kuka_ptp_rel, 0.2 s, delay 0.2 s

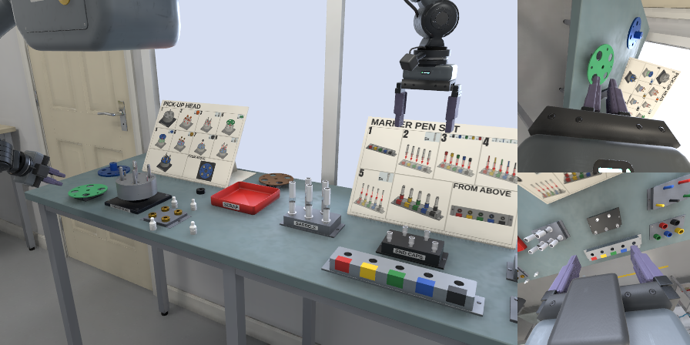R joints -44 121 17 102 -56 15 123, 434 -483 316, 0 0 -100, 0 -100 0, 94. L joints -38 66 -75 96 83 -13 -23, 78 481 97, 78 23 -58, 57 14 81, 16. Torso joints 655. Base. Camera -445 -729 496, 74 59 -32, 62 -79 -2

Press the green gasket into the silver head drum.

R: PTP_REL {A1 0.11, A2 -0.02, A3 -0.02, A4 0.01, A5 -0.09, A6 0.03, A7 -0.03}
L: PTP_REL {A1 -0.31, A2 -11.17, A3 9.24, A4 -11.69, A5 0.06, A6 9.53, A7 2.24}
